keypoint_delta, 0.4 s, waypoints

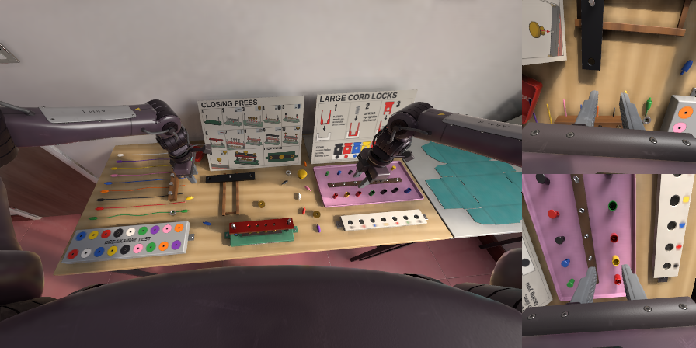R 372 582 358, 0 100 0, 8 0 -100, 37. L -260 590 380, 0 100 0, 8 0 -100, 31. Base. Head -2 56. Camera 691, 0 83 55, 100 0 0

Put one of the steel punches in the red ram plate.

R500500500499500500499500500 L373509592500501501499501501 B500500500 E499500
